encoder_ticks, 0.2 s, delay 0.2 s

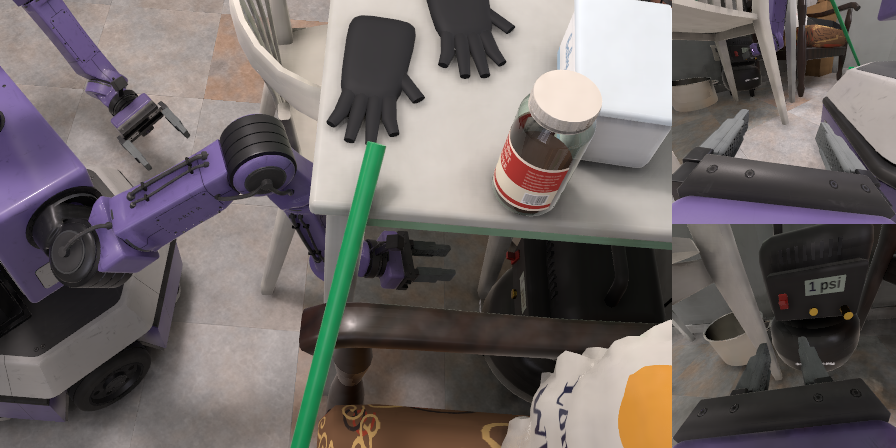R joints 127 18 -17 110 -149 -70 19, 569 -525 284, 79 -56 -25, -58 -82 1, 40. L joints 92 49 31 112 61 -58 12, 352 70 203, 3 -100 -7, -97 -2 -24, 94. Torso joints 94. Camera -37 -852 1481, 36 37 -86, 75 -66 4
3493,2253,1854,3294,347,1250,2266,40,3099,2611,2396,3317,2739,1385,2184,94,94

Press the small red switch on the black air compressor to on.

3552,2256,1891,3535,458,996,2336,94,3098,2610,2396,3316,2739,1385,2184,94,94
